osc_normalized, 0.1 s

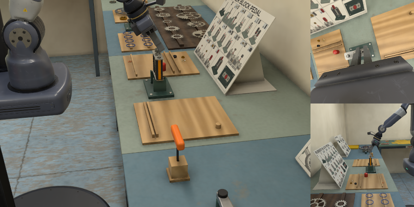R 486 -14 1023, 50 0 -87, 0 -100 0, 11. Base. Camera 295 -1205 1456, 13 87 -47, 99 -15 -2

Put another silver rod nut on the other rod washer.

[0.000, 0.002, -0.013, 0.000, 0.000, 0.000, 0.85, 0.000, 0.000, 0.000]
